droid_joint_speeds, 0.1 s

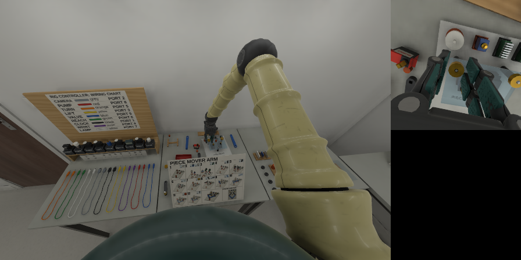R joints 113 3 8 88 -19 -26 17, 798 -174 71, 0 0 -100, 2 -100 0, 31. Torso joints 783. Base. Head -5 45. Camera 132 -7 854, 70 -6 -71, -9 -100 0

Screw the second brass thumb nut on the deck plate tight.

[-0.02, 0.17, 0.21, 0.00, -0.57, -0.11, -1.04, 0.72, -0.002, 0.000, 0.000, 0.00, 0.00, 0.00]
